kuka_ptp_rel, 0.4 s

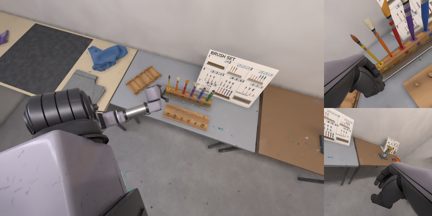R joints 6 17 135 15 -102 12, 440 -310 1119, 0 1 -100, 100 0 0, 24, tips 15 27 124, 22 66 125, 5 66 125, -11 40 66, -27 38 60. L joints -17 18 102 -13 -61 57, 369 433 872, 0 0 -100, -72 -69 0, 8, tips 15 -34 124, 21 -57 126, 5 -58 125, -12 -42 57, -27 -39 51. Torso joints 597. Base. Head 64 68. Camera 185 51 1684, 16 34 -93, 90 -44 0

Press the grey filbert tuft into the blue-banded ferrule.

R: PTP_REL {A1 -0.01, A2 -0.16, A3 0.02, A4 -0.12, A5 -0.05, A6 -0.08}
R: GRIP(23.9)
L: PTP_REL {A1 9.06, A2 -9.06, A3 6.99, A4 -4.89, A5 -13.77, A6 -9.86}
L: GRIP(0.0)
L: SET_thumb({thumb_x 1.0, thumb_y -6.2, thumb_z -3.1})
L: SET_index({index_x 0.0, index_y 2.4, index_z -1.8})
L: SET_middle({middle_x 0.0, middle_y 1.8, middle_z -1.7})
L: SET_little({little_x -0.2, little_y -0.9, little_z -0.7})
